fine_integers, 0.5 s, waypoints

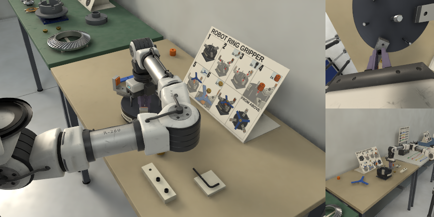R 673 238 127, 1 0 -100, 100 9 1, 12. Base. Camera 276 -556 796, 41 68 -61, 86 -51 1
67346,23780,12655,21173,23114,45,1190,0,0,0

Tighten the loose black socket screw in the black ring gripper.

67362,23758,12654,21321,23025,73,2685,9,-9,1
